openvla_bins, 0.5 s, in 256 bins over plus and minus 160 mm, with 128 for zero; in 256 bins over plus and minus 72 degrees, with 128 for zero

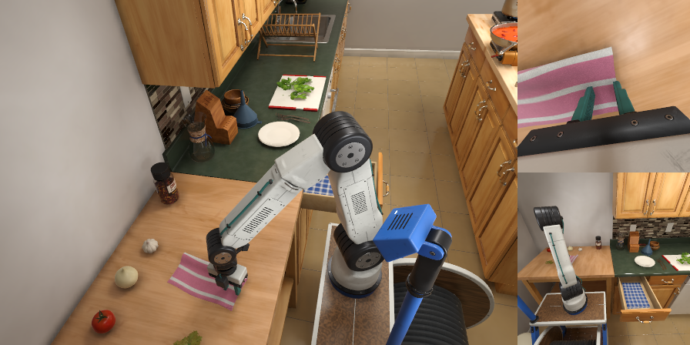R -86 370 1089, 8 74 66, 90 23 -37, 34. Camera 1924, -8 -75 -66

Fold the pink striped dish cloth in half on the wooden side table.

128 134 133 128 128 128 78
